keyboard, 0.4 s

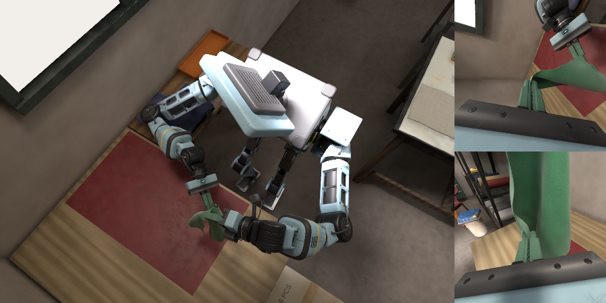R -65 1131 311, 31 35 -88, -90 -18 -39, 2. L -55 935 235, -81 46 36, 43 89 -15, 2. Base. Camera 1364, 0 90 44, 100 0 0

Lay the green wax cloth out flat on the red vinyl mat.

R> a29 r10 w16 i2 e1 j10 x2 L> f11 s5 i1 q14 l1 x1
